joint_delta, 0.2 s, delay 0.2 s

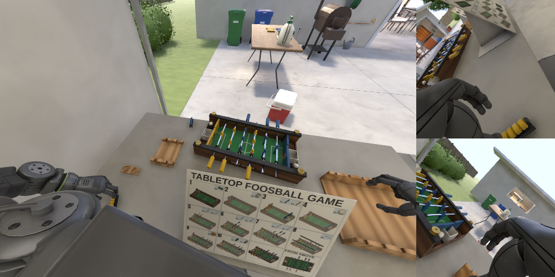R joints 85 107 -98 129 77 -18 6, 425 -359 217, 37 14 -92, 86 33 40, 46, tips 13 10 104, 20 68 105, 5 69 105, -8 34 55, -18 32 50. L joints 59 127 -110 118 144 -40 -111, 155 448 81, 1 0 -100, -58 82 0, 36, tips 13 -15 104, 20 -64 105, 5 -64 105, -8 -34 56, -18 -33 50. Torso joints 721. Base. Camera 123 29 609, 62 24 -75, 36 -93 0

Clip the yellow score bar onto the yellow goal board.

R503504499503478504528501t500500500i500500500m499500500r500500500l500500500 L508505495494494493505501t500500500i500500500m500500500r500500500l500500500 B500500500
